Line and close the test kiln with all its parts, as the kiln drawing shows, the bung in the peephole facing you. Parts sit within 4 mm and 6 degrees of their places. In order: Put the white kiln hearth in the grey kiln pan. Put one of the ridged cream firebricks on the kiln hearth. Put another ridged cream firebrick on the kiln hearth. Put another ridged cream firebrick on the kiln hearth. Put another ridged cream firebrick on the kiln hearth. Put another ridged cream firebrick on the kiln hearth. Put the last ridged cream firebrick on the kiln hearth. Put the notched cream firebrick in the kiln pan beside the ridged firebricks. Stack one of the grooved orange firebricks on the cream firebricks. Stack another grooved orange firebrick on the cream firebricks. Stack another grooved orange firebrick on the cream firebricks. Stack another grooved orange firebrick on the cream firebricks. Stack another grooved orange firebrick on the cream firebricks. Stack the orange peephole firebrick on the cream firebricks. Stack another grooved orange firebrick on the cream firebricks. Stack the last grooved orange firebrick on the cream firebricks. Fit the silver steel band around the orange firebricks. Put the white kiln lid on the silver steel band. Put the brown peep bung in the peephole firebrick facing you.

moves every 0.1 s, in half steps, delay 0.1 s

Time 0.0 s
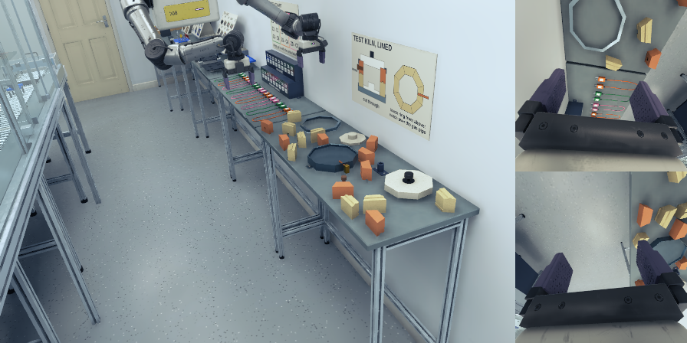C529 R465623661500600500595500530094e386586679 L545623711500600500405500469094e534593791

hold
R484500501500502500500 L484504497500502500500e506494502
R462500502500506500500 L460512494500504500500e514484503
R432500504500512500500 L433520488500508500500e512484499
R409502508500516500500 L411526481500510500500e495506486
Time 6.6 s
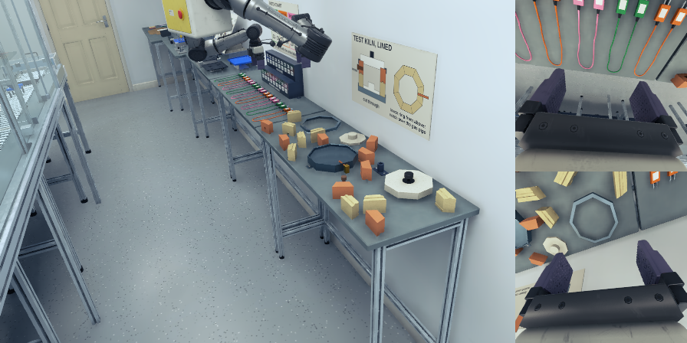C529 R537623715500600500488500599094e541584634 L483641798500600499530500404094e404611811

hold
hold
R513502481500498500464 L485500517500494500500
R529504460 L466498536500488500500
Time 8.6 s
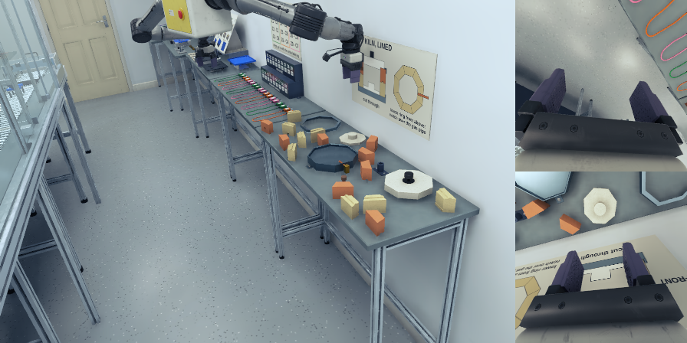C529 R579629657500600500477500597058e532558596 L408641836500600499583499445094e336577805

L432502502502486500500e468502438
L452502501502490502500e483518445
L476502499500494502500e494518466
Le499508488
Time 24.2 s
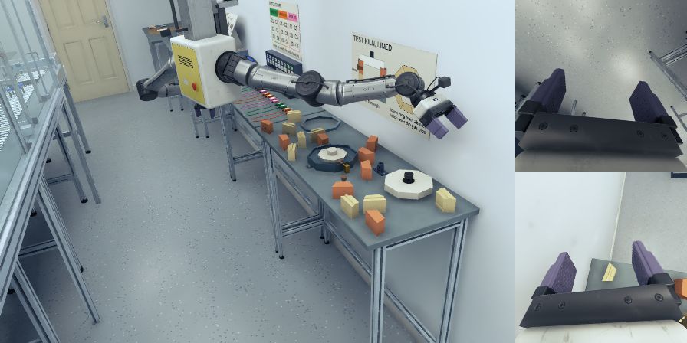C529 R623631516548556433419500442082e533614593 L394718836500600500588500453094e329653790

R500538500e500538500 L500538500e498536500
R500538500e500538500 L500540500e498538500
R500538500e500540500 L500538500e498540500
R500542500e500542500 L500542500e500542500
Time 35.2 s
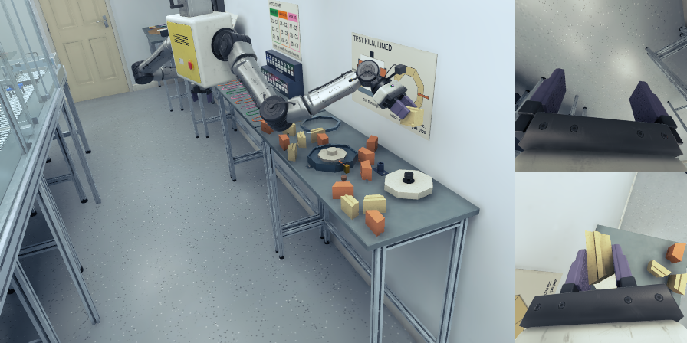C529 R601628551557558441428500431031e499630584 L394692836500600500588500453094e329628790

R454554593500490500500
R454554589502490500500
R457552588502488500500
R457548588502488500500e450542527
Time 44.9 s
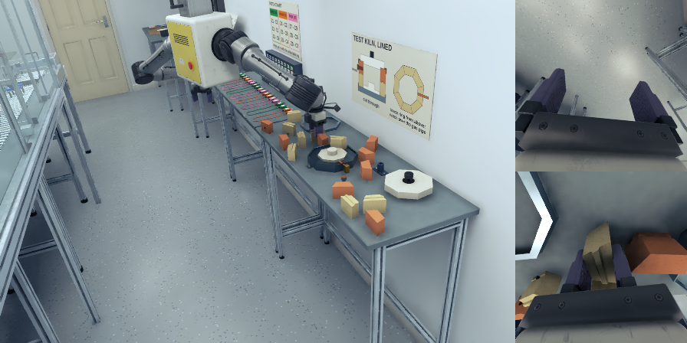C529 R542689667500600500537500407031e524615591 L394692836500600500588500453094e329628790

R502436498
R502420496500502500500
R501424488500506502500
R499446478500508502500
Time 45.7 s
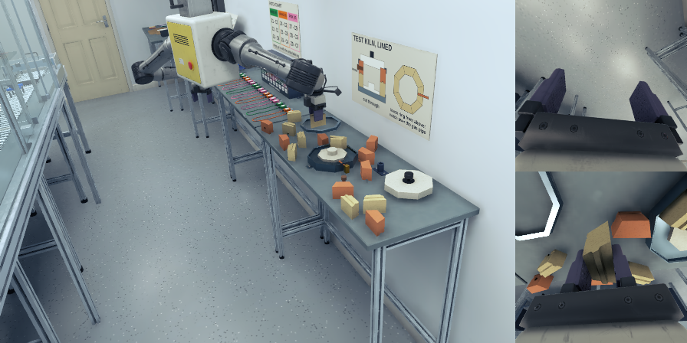C529 R542669663500600501532500405031e525599586 L394692836500600500588500453094e329628790

hold
R499484486500504500500
R500468470500510500500
R502468442500520500500
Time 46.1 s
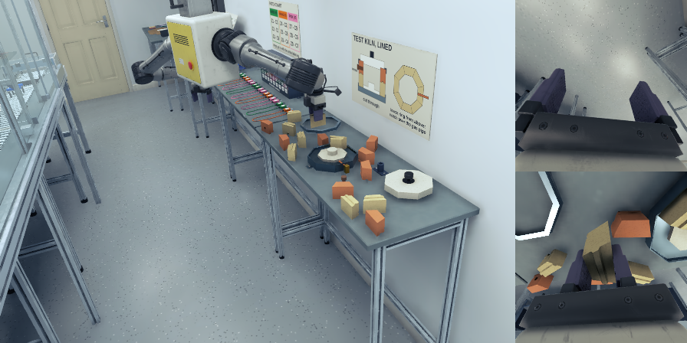C529 R542668662500600500531500405031e524597586 L394692837500600500588500453094e329628790

R501480420500528502500
R500492406500532500500
R500502404500534500500
R500506404500534500500
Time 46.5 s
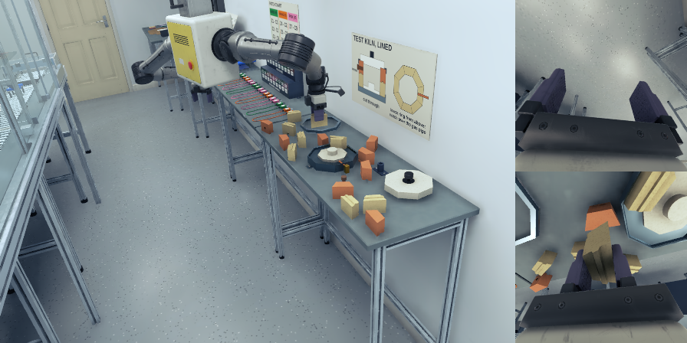C529 R542664644500600500510500401031e517568581 L394692836500600500588500453094e329628790

R500510404498534500500
R502512404498534500500
R504516406500534500500e478462499
R502518406500534500500
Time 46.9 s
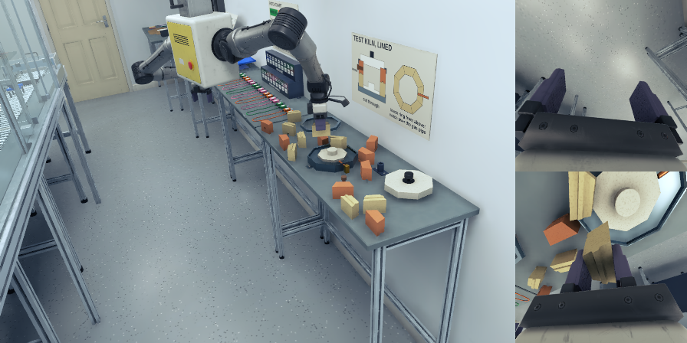C529 R542666626500600500488500401031e514557582 L394692836500600500588500453094e329628790

R502518406500532500500
R499522414498530500500
R501526426498526500500
R499530450500518500500
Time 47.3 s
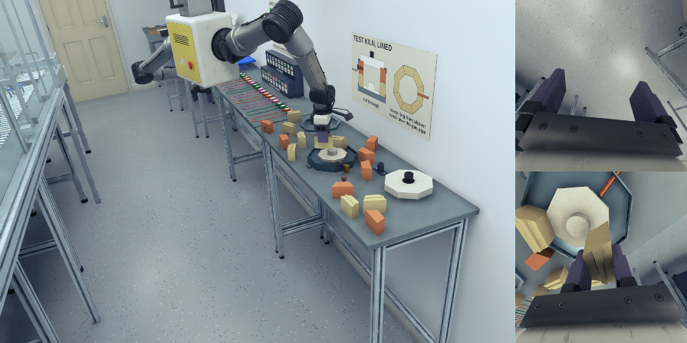C529 R543670606500600500464500407031e511553581 L394692836500600500588500453094e329628790

R500532472500510500500
R499536488
R498538496
R500532500
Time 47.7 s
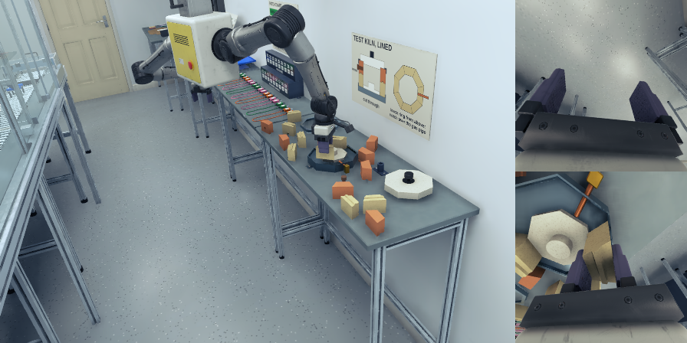C529 R543677599500600500456500410031e512557581 L394692836500600500588500453094e329628790

R502524502
R502518500
R500518498
hold
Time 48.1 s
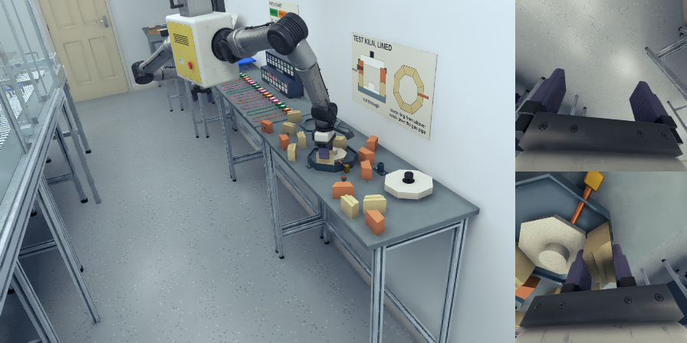C529 R543683599500600500456500410031e514563580 L394692836500600500588500453094e329628790

hold
hold
R498502498500500500514
R498502498500500500512
hold
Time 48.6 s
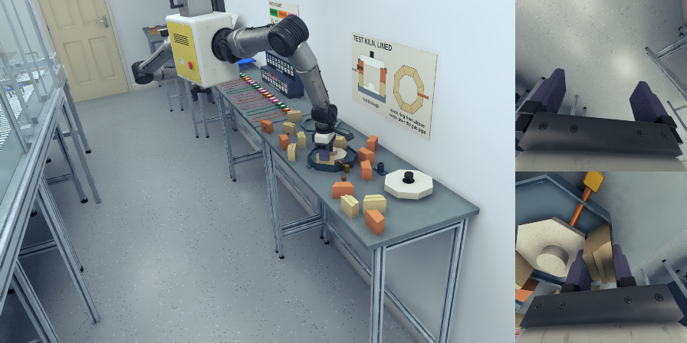C529 R543684599500600500456500410031e514564580 L394692836500600500588500453094e329628790

R500502500
hold
hold
R500486500
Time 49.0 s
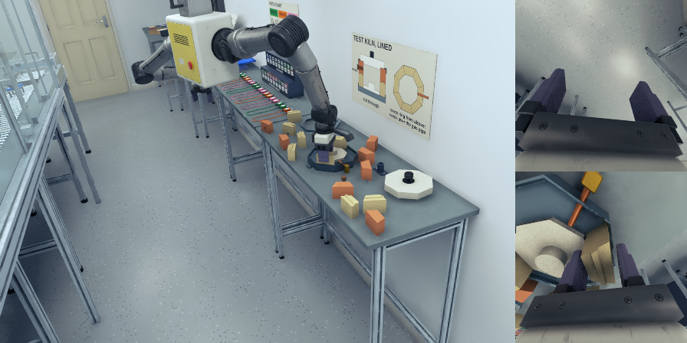C529 R543685599500600500456500410043e514564580 L394692836500600500588500453094e329628790

R500460502
R499450524500498500500
R492462562500492500500
R486482595500488500500
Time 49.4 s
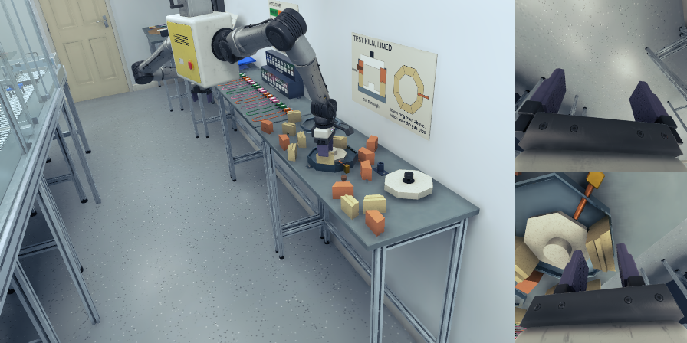C529 R543678600500600500456500410043e513558581 L394692836500600500588500453094e329628790

R481494609500486500500
R479500611500484502505
R481500611500484502500
R483502611500486500500
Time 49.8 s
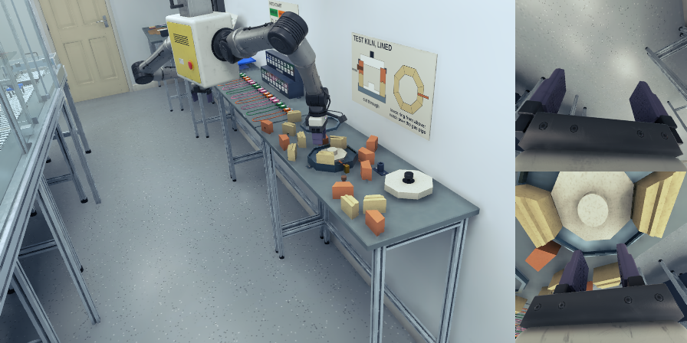C529 R539675622500600500466500406043e515563580 L394692836500600500588500453094e329628790

R481502611500486500500
R477502611502486500500
R477500609502486500500
R479500609500484500500
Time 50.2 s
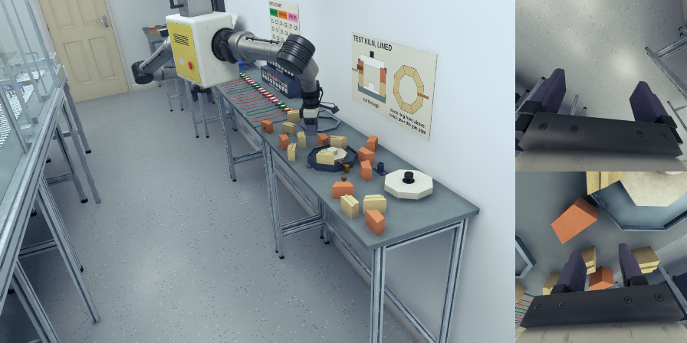C529 R534676649500600500477500403048e521588582 L394692836500600500588500453094e329628790

R483500611500484500500e533624546
R483502611500486500500e536622562
R487502609500486500503e534618574
R485504607500484500500
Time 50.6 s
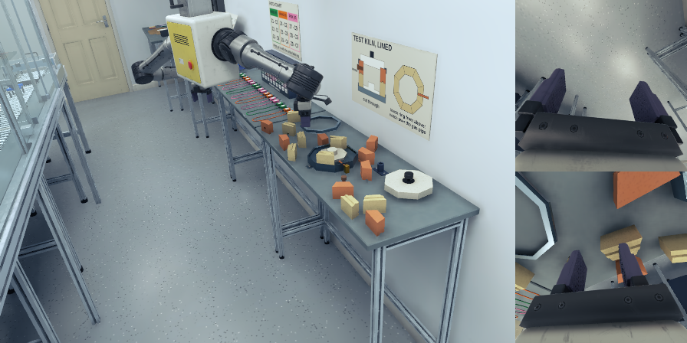C529 R531676672500600500488500401048e528614595 L394692836500600500588500453094e329628790

R483504607500484500500
R483504609500486500500
R483504611500486500497
R481504613500484500500
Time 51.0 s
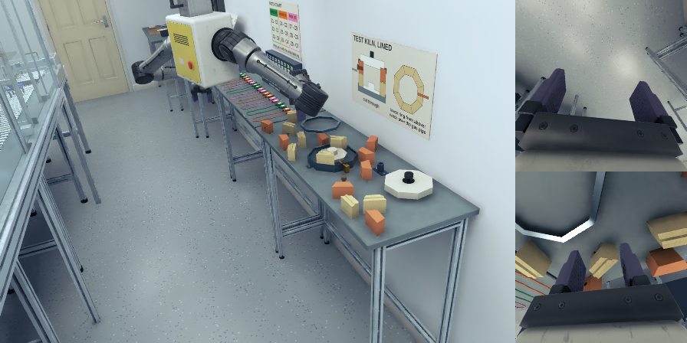C529 R528676693500600500498500400051e533630611 L394692836500600500588500453094e329628790

R479504613502484500500
R479506609502486500500
R482508599500488500500
R487510581500490500500
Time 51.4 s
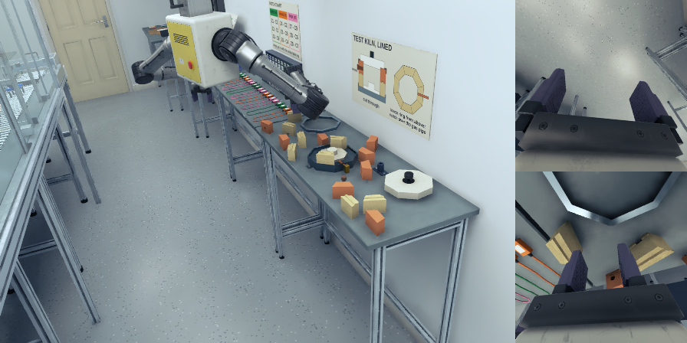C529 R523678719500600500510500401046e537643642 L394692836500600500588500453094e329628790

R490512558500492500500
R494512532
R499506512
R500502502
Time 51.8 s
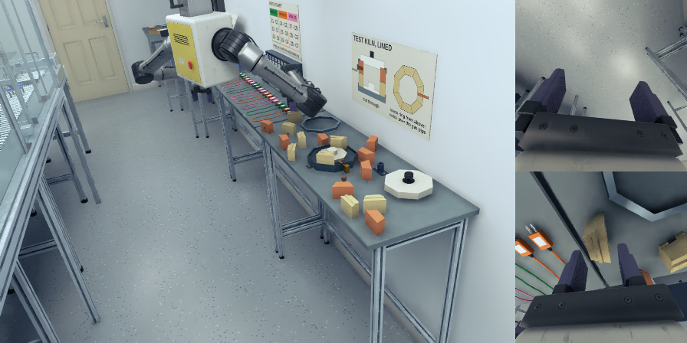C529 R521680730500600499515499401046e537646651 L394692836500600500588500453094e329628790

hold
hold
R502510502
R504522502
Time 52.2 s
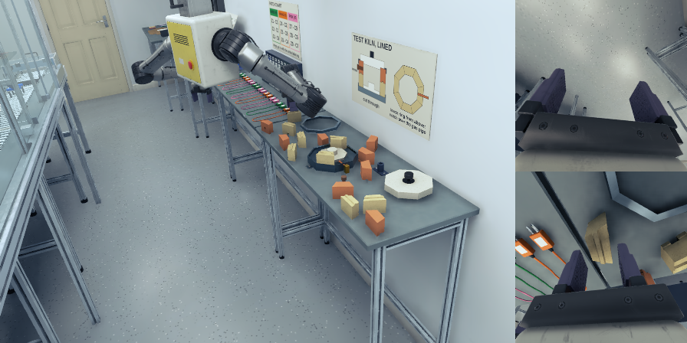C529 R521680730500600500515500401046e536646651 L394692836500600500588500453094e329628790

R502534502
R498538500502500500491
R498532498
R500522498
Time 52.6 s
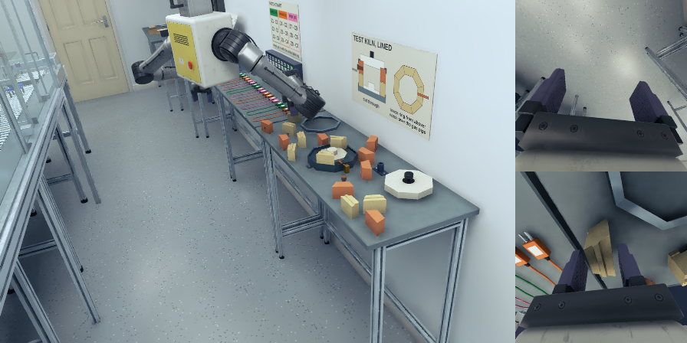C529 R521687731500600500515500401046e535647650 L394692836500600500588500453094e329628790

R502510500
hold
hold
R500500500500500500485
